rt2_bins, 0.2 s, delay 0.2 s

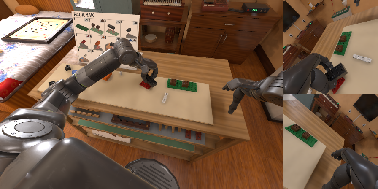R 501 -138 111, 0 0 -100, 97 24 0, 96, tips 15 -12 123, 21 106 124, 4 106 125, -13 107 122, -28 104 102. L 491 219 77, -1 0 -100, -89 45 1, 26, tips 14 -26 124, 23 -67 125, 6 -67 125, -10 -42 56, -22 -42 51. Base. Head 28 50. Camera 97 37 532, 51 30 -81, 47 -88 -4

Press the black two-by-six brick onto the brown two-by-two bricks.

0 128 128 128 128 128 128 0 128 128 128 128 128 128 128 128 128 128 128 128 128 128 128 150 91 129 128 128 173 226 128 128 128 128 128 128 128 128 128 128 128 128 128 128 128 128 128 128 128 128
